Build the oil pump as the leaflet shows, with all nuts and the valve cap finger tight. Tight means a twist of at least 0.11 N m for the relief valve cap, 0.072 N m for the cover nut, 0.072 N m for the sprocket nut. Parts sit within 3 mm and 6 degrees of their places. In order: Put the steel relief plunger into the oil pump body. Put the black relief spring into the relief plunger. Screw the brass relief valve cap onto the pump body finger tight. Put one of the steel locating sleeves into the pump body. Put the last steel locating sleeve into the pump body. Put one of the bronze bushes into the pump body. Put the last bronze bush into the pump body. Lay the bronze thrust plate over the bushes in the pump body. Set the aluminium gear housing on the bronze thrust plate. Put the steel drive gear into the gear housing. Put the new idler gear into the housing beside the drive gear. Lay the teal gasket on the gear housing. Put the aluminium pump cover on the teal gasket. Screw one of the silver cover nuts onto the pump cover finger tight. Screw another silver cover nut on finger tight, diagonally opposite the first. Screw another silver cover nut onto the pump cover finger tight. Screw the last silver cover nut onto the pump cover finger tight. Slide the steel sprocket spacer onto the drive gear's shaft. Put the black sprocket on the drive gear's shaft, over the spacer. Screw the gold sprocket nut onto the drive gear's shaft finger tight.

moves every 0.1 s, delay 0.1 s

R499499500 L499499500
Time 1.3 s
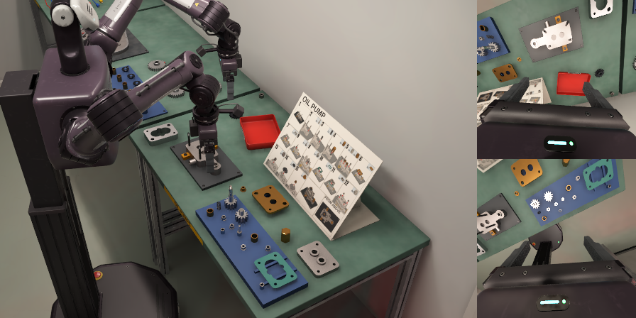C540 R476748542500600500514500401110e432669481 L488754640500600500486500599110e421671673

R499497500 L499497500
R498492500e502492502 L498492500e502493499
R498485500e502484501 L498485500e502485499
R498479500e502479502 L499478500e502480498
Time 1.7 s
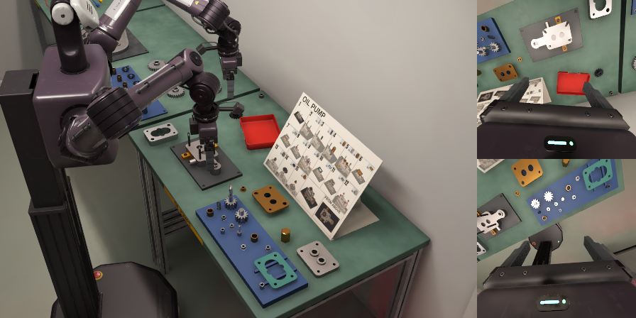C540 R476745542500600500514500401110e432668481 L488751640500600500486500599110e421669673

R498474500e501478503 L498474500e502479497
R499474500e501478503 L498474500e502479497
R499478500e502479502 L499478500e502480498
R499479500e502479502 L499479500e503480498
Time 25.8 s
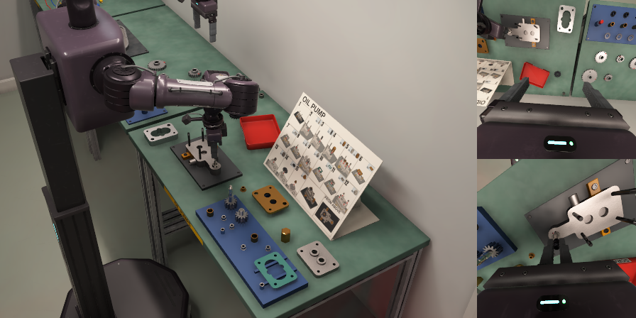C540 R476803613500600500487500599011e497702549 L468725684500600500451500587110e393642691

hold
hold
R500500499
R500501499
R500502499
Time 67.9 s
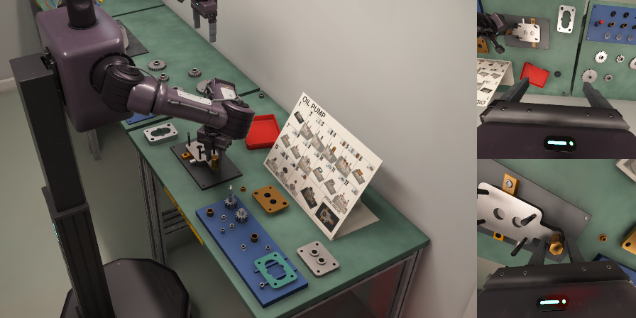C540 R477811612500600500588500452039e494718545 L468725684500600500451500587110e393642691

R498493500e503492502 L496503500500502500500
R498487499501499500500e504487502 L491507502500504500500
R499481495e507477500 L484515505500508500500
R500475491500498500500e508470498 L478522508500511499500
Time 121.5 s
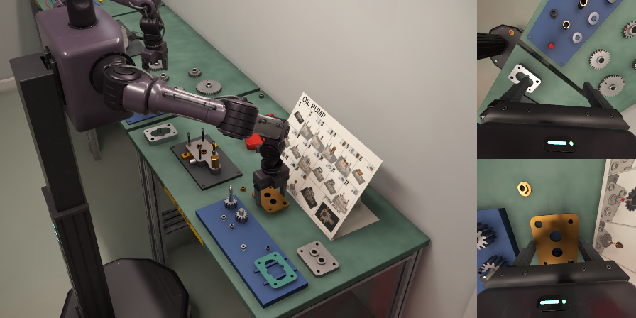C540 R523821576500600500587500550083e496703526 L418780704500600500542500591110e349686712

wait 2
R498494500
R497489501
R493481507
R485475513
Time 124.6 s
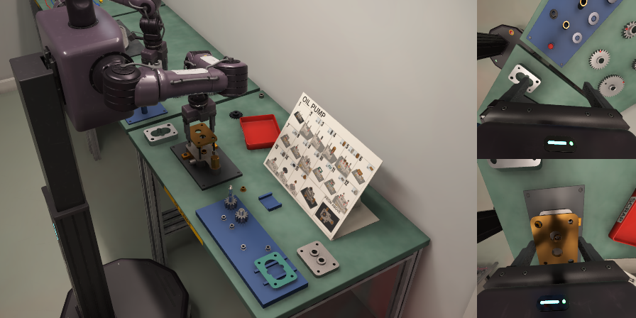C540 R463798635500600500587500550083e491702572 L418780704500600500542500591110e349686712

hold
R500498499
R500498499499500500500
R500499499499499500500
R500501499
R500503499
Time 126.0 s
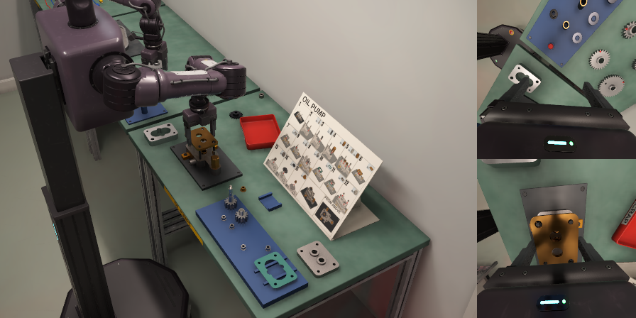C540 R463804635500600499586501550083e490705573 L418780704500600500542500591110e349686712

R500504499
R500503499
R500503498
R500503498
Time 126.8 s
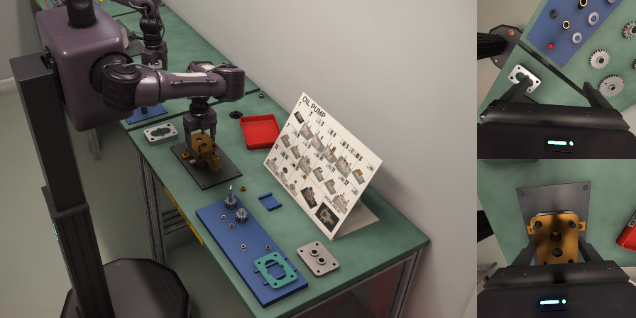C540 R463809635500600499586500551083e489708574 L418780704500600500542500591110e349686712

R500503498
R500504498
R500504498
R500503498
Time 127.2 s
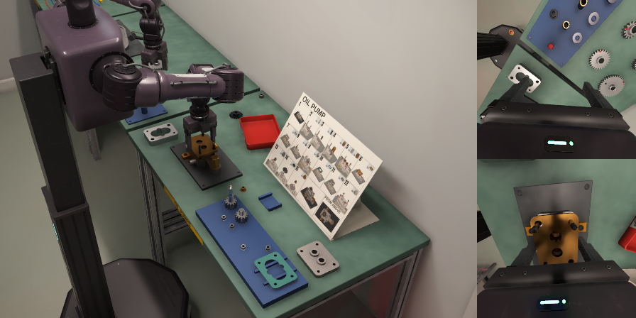C540 R463811635500600500586500550083e489709574 L418780704500600500542500591110e349686712

R500503499
R500503499e498500504
R500503498e498500504
R500502498e498501503
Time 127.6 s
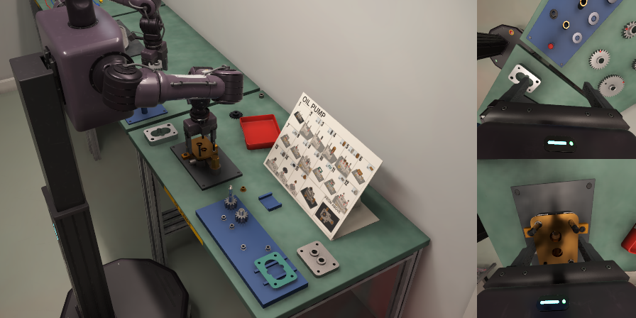C540 R463814635500600499586501550083e488710575 L418780704500600500542500591110e349686712

R500501498e498502503
Re499500502
hold
hold
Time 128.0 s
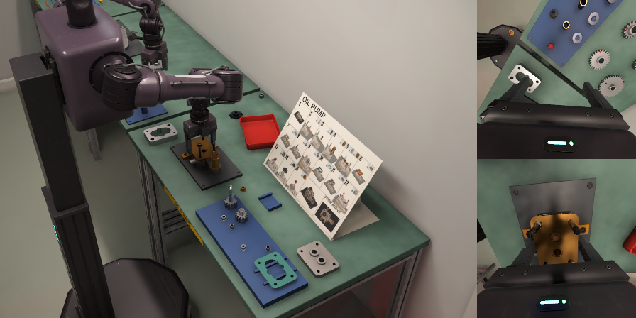C540 R463815635500600500586500550083e488710575 L418780704500600500542500591110e349686712

R500500498500500500514
hold
hold
hold
hold
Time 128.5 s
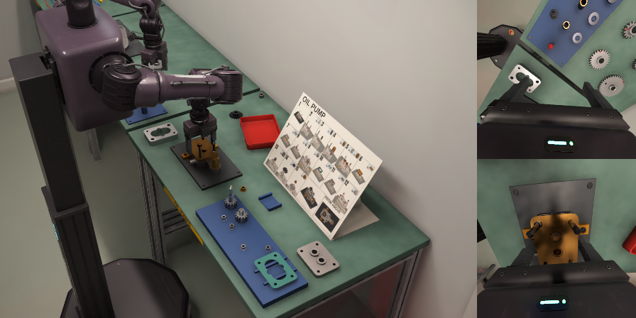C540 R463815635500600500586500550087e488710575 L418780704500600500542500591110e349686712

R499500499
R499496499 L499500497500503500500
R499490498 L499502494500508500500
R501482494500499500500 L500505489500516500500
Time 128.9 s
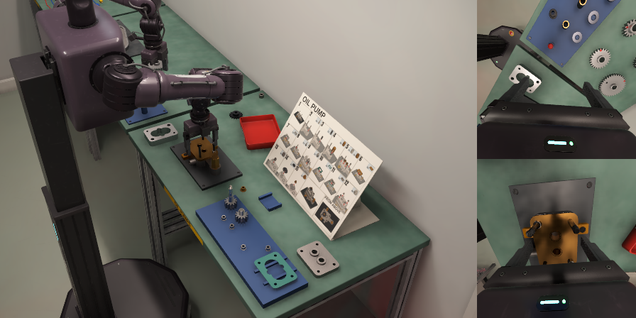C540 R464813635500600500586500550097e488709574 L418780704500600500547500588110e349686712

R503473489500498500500 L501509483500526500500e512503502
R507469481500496500492 L502514478500535500500e515505503
R512469470500494500500 L503516474500542500500e517504504
R515475462500492500475 L503517472500545500500e520505504
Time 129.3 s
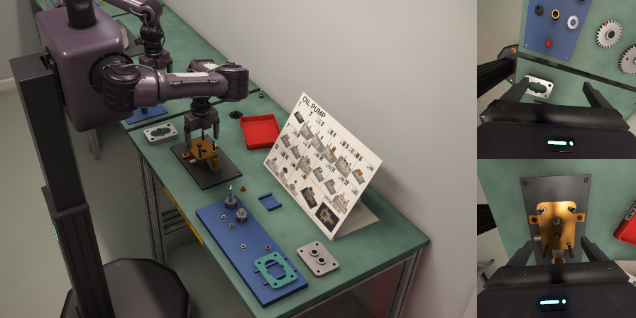C540 R467800627500600500583500556097e494702565 L419786695500600500585500553110e355687713

R517482456500490500500 L503518472500546500500e519509504
R518488452500490500471 L502518472500546500500e521509503
R519491450500490500500 L502518472500547499500e523504502
R520493449499489500480 L502518473500547499500
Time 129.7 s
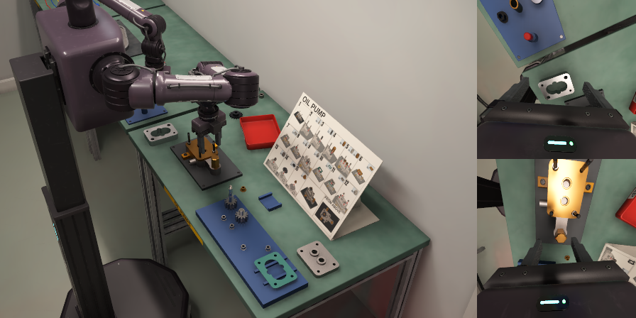C540 R474795610500600500575499566054e498696550 L420794684499600500600501494110e361690714

R520492449499489500500e498486448 L502518473500546500500e524513501
R520493449500489500490e493487447 L502519473500544500500e525514500
R520492449500489500500 L502519475499541500500e528509498
R518494451499490500500 L502518480500534500500
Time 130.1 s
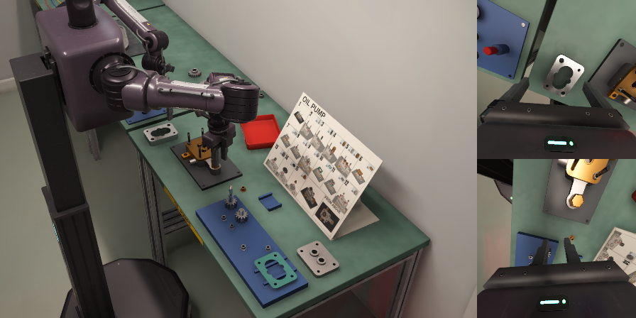C540 R484791584501600500561499579030e495689519 L422804672499600500567500426110e376695714

R516497456499491500500 L500518486500524499500
R514500464500492500500 L500514491500515499500e508512498
R509504474500494500500 L499510497e501512499
R505506485499497500500 L499506500500501500500e499508500
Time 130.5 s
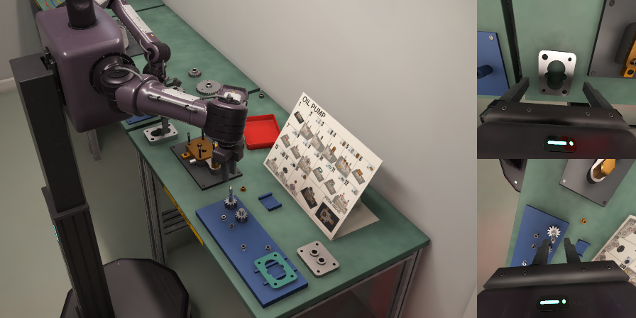C540 R490791568500600500551500586030e487689502 L422810667500600500546500411110e380700713

R502507495 Le500503500
R500505499
R500502500
hold
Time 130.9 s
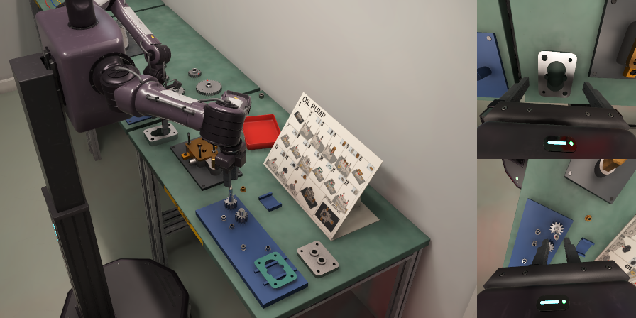C540 R491794567500600499550501586030e487690502 L422811667500600500546500411110e380700713

hold
L498502500
L498506501
L499512501499500499500
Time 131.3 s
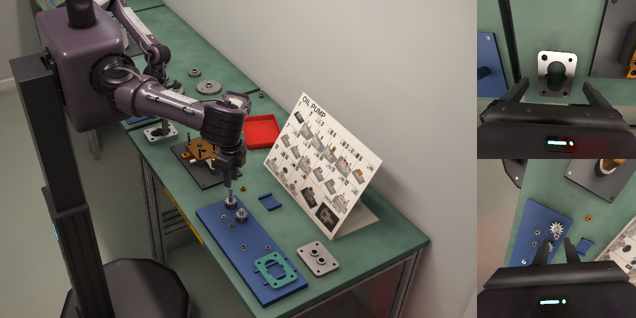C540 R491794567500600499550501586030e487690502 L422812668500600500546500411110e380701713

L499517500
L499519500500500500500
L499519500
L499514500
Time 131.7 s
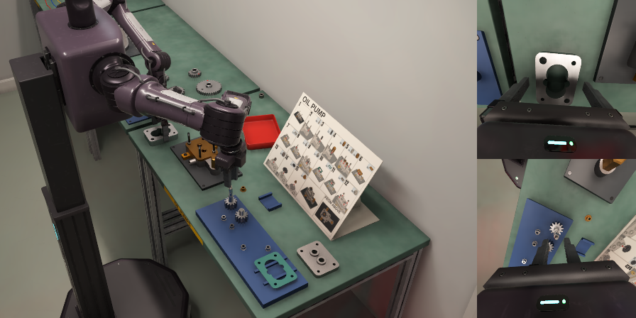C540 R491794567500600499550501586030e487690502 L422820668500600499546500411110e381704712

L499509500
hold
hold
L499499500500500500460
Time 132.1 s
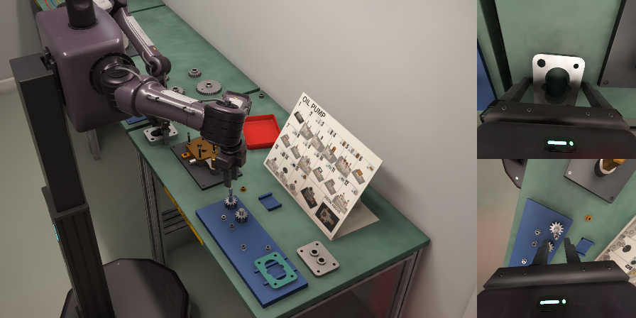C540 R491794567500600499550501586030e487690502 L422823668500600500546500411110e382707712

L500500500500500500460
L500500500500500500460
hold
hold
L499499499500500499460
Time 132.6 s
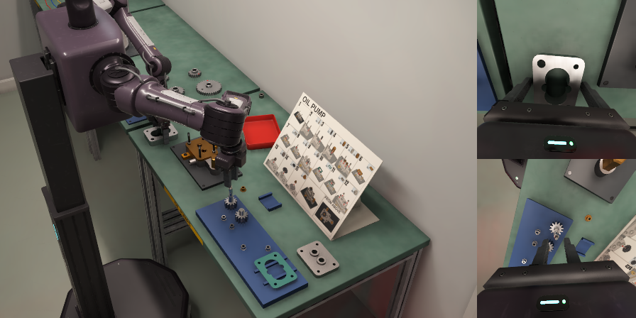C540 R491794567500600499550501586030e487690502 L422823668500600499546500411094e382707712

L499499499500500499460
L499499499500500500490
L499499499500500500490
L499499500500500500490
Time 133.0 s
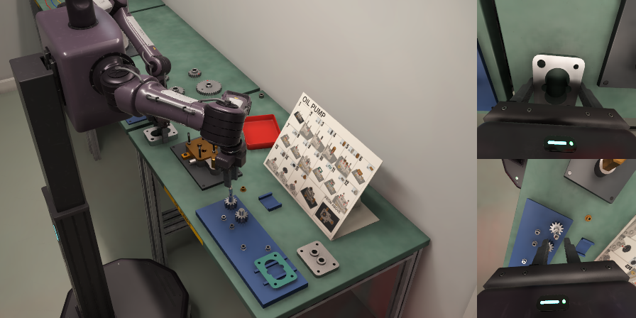C540 R491794567500600499550501586030e487690502 L422823668500600500546500411084e382707712

hold
hold
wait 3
L499494499
L500488497500498499500
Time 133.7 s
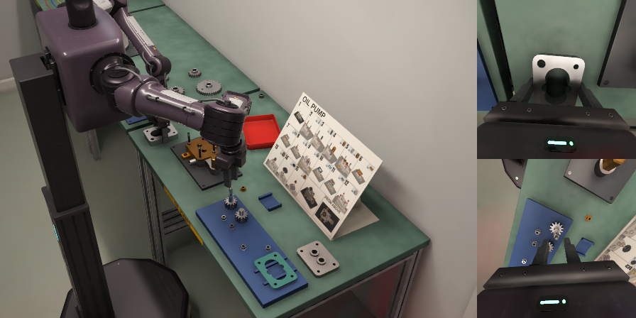C540 R491794567500600499550501586030e487690502 L422823668500600499546500411084e382707712

L506480494500493499500
L511472490500487500500e510491499
L519467484500479501500e520491497
L526465479500472500500e526494494
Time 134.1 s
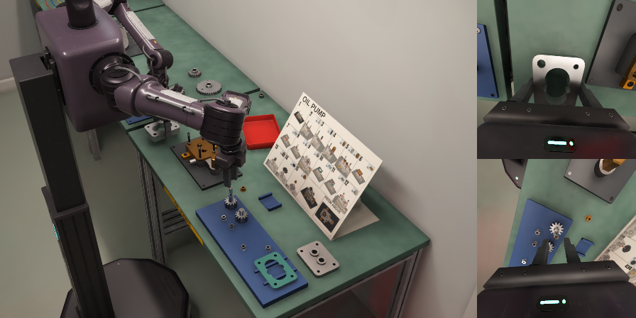C540 R491793567500600499550501586030e487690502 L427812664500600499563499423084e385703712

L530467475500467500500e532496491
L532469474500464500500e536498487
L533473473500462500500e537499485
L534478472500460500500e541494481
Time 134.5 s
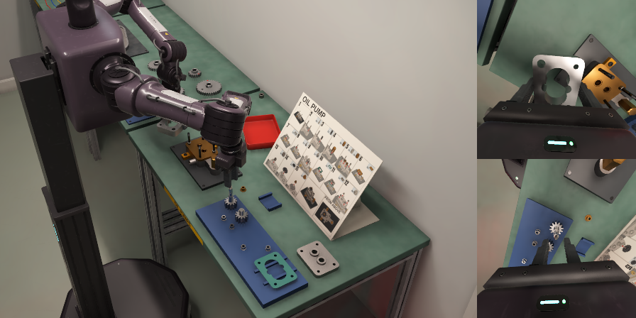C540 R491794567500600499550501586030e487690502 L441799652500600500594500466084e400702707

L536483470500458500500e545488476
L536487470500458500500e543487473
L532493473500463500500e535494474
L527498478500469500500e528495476
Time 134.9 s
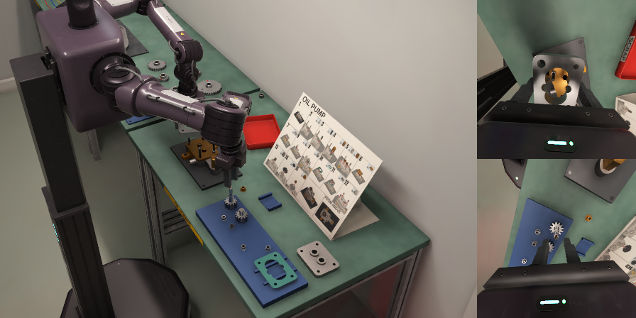C540 R492794567500600499550501586030e487690502 L457794639500600500596500527084e418698695

L518502485500477499500e519497482
L511504492500486499500
L503505496499493500500
L500504500
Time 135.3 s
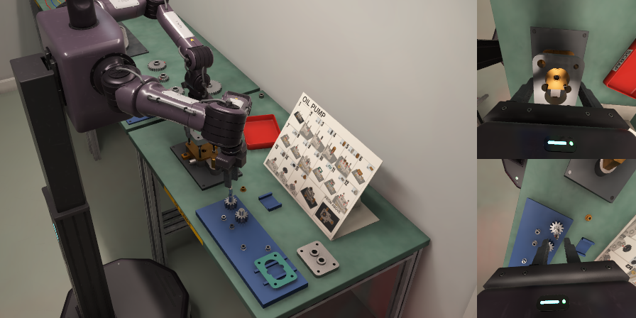C540 R491794567500600499550501586030e487690502 L463796635500600500587500550084e424698690

hold
hold
hold
hold
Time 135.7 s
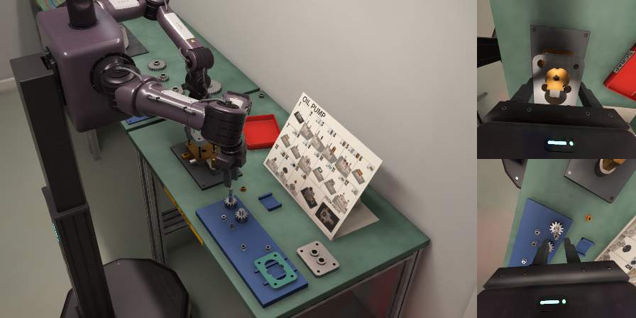C540 R491794567500600499550501586030e487690502 L463797635500600499587501550084e423699690

R498499500 L498499500
hold
hold
hold
hold
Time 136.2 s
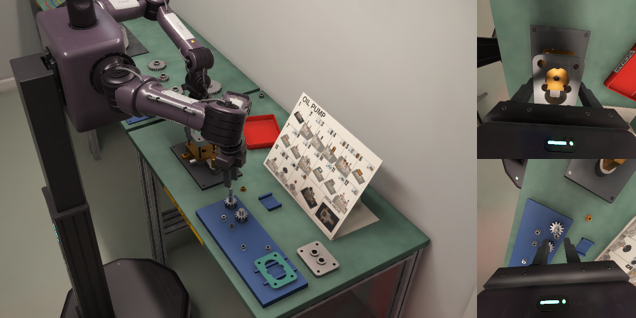C540 R491794567500600499550501586030e487690502 L463797635500600499587501550084e423699690

L499499501501500499500
L498500502
L498502501
L498504501
L498504500
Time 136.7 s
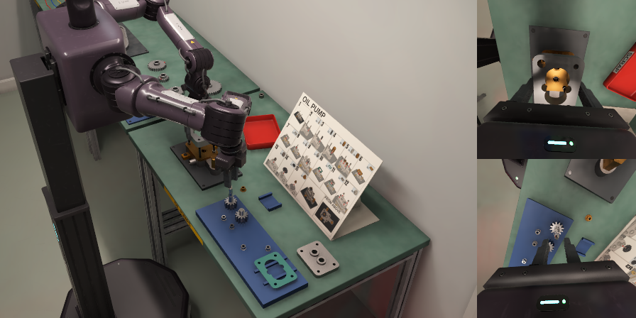C540 R491794567500600499550501586030e487690502 L463798635500600500587499550084e424700690

L499504500
L499504500
L498503500
L498503500
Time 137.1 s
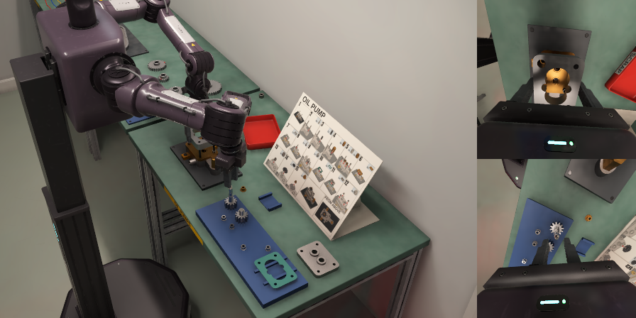C540 R491794567500600499550501586030e487690502 L463801635500600500587500550084e424701689

L499504501
L499504501
L498504500
L498504500
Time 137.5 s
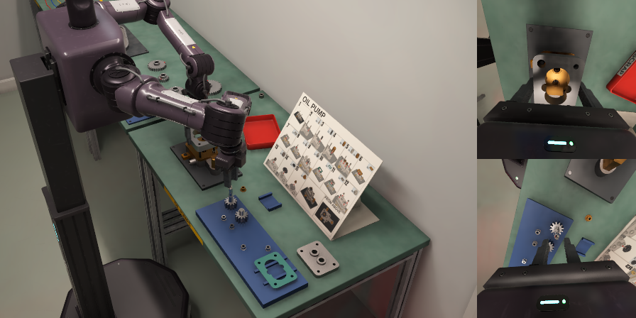C540 R491794567500600499550501586030e487690502 L463803635500600500587500550084e424702689

L499504500
L499503500
L498503500
L498504500
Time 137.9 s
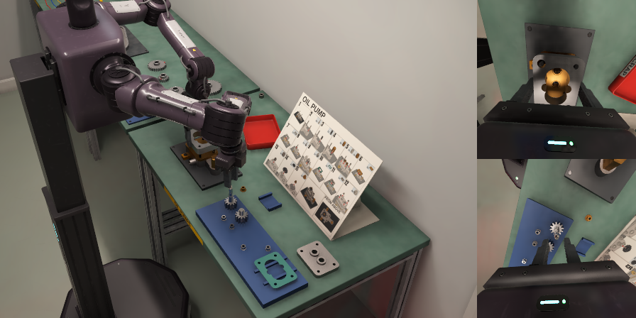C540 R491794567500600499550501586030e487690502 L463805635500600500587499550084e424704688

L499504500
L499504500
L498504500
L498504500
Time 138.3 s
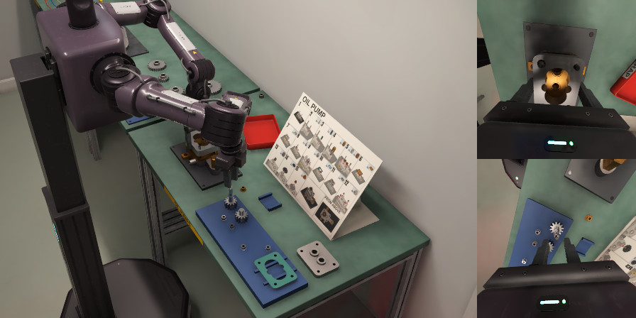C540 R491794567500600499550501586030e487690502 L463808635500600500587500550084e424705688

L499504500
L499503500
L498503500
L498504500
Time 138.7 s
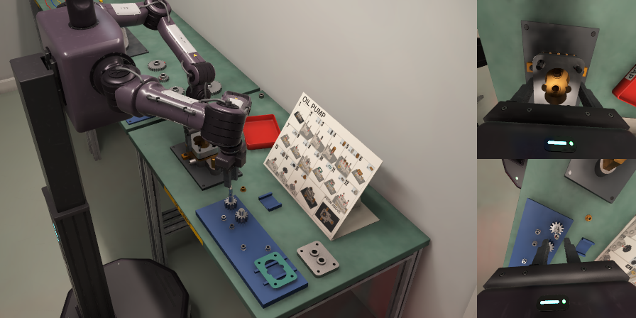C540 R491794567500600499550501586030e487690502 L463811635500600500587499550084e424707687

hold
hold
L499498500
hold
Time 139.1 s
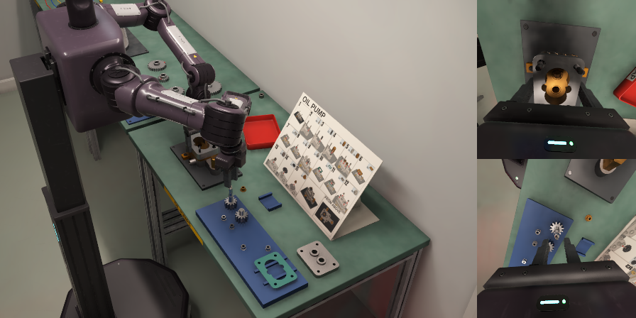C540 R491794567500600499550501586030e487690502 L463811635500600500587500550084e424707687

hold
hold
L498499500500500500514
hold
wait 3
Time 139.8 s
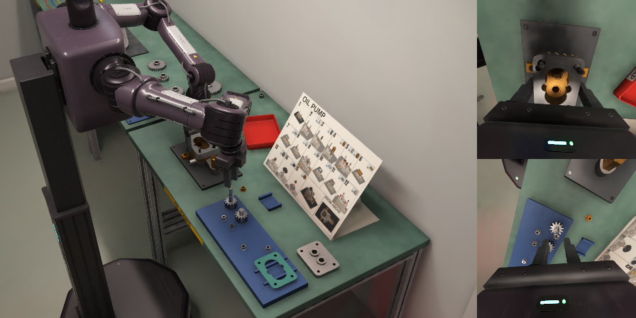C540 R491794567500600499550501586030e487690502 L463811635500600500587500550092e424707687

L499500501
L499498501
R498503501501500500500 L499493501
R498508501 L498486502
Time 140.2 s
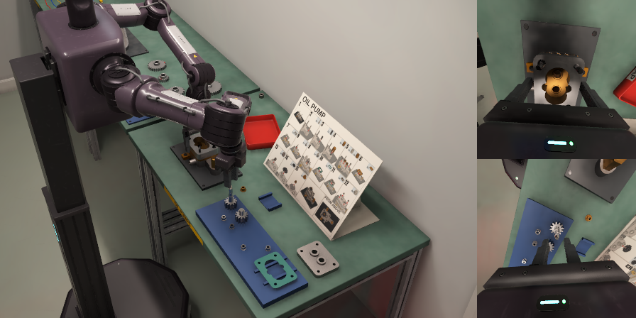C540 R491794567500600500550500586030e487690502 L463810635500600500587500550098e424706688

R498514501 L494479507
R498519502 L489473514
R498522501 L483472524
R498522501 L478475532
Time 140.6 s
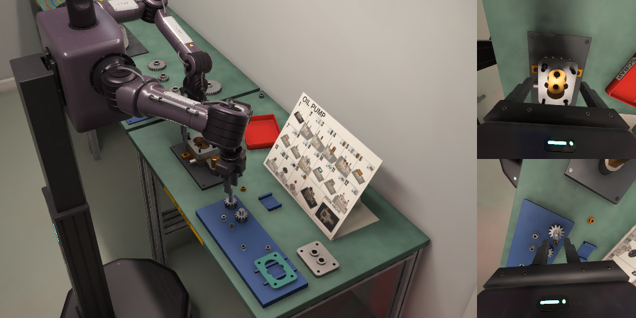C540 R491803567500600500550500586030e489693504 L459799641501600500587499550098e418700695

R498522500 L473480539e466482528
R498521500 L471485542
R499515500 L470487543
R499509500500500500470 L470487544
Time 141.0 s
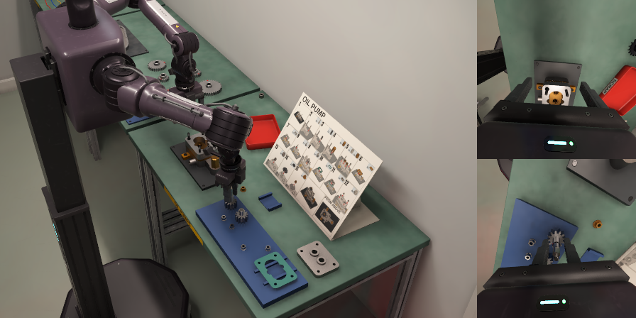C540 R491811567500600500550500586030e490697507 L449792657501600500587499550098e405695705

R499504500 L470488544
L470488544e450491513
L470488544e448491509
L470488543e448495505
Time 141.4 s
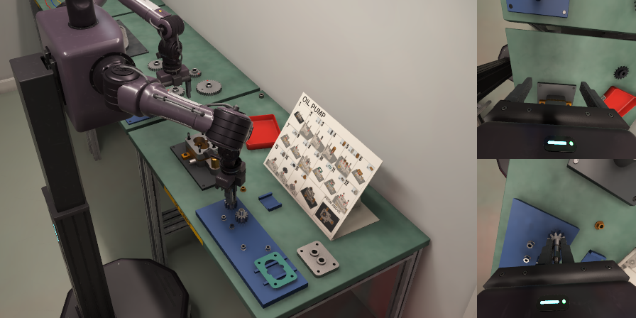C540 R491813567500600500550500586015e490698508 L435786679501600500587499550098e376689714

L470488544e452498500
L471488542e455498497
L474490537e463499495
L479491531
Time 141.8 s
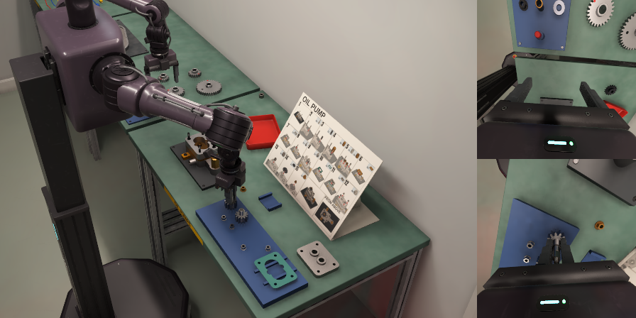C540 R491813567500600500550500586015e490698508 L424782696501600500587500550098e358689714

L485494521
L491496512
L495498505
hold
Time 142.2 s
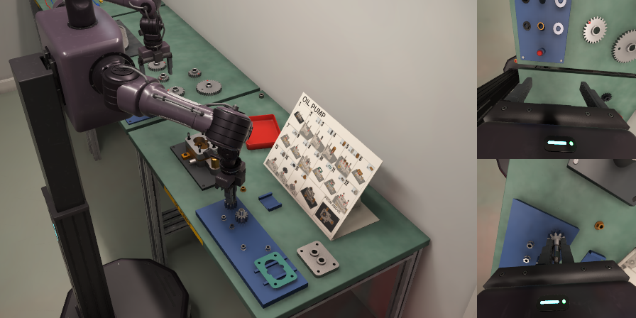C540 R491813567500600500550500586015e490698508 L418780704500600500587500550098e348689712

hold
R499498500 L500499499
R499493500
R499485500
R498474501e498489496
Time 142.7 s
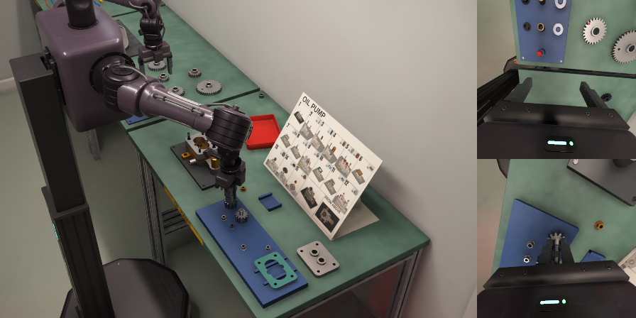C540 R491812567500600500550500586015e490698508 L418780704500600500587500550098e348689712

R497465504e499484494
R494461511e502485501
R490463520500499500500e506487512
R486471531
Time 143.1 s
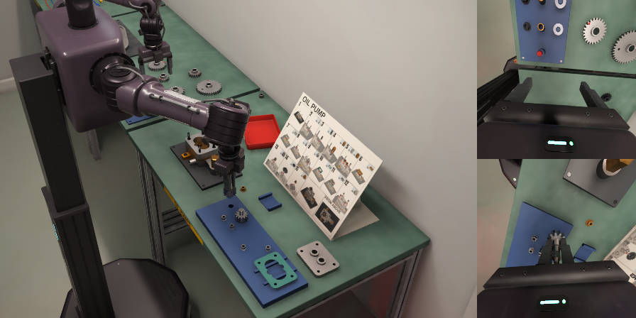C540 R489796571500600500550500586015e490690507 L418779704500600500587500550098e348689712

R483480541 L499500500
R480487547500499500500
R478491549
R477494549e510500558
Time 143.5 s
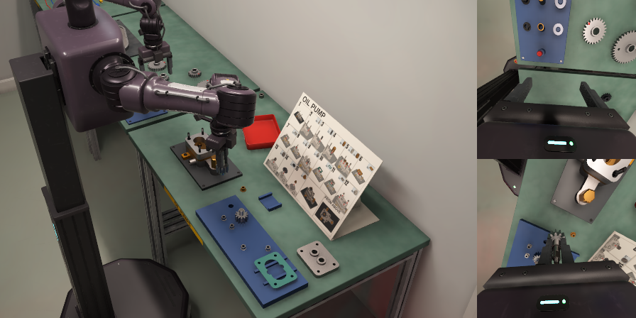C540 R483789587500600500549500587015e496689521 L418780705500600500587500550098e348689712

R477496549501499500500e505500559 Le502500500
R478496550e500501556
R478497549500499500500
R479500548
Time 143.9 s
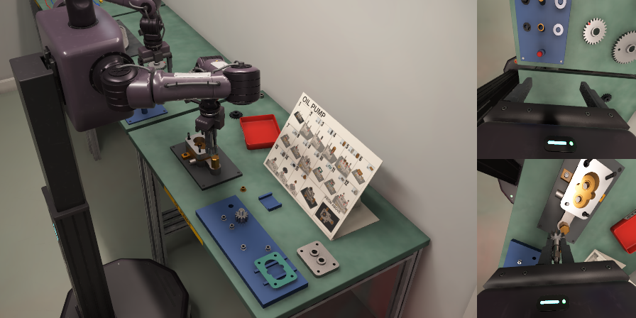C540 R472787613500600500548500588015e498690553 L418780705500600500587500550098e348689712

R479506546
R482510542501499500500
R484515535
R489516524
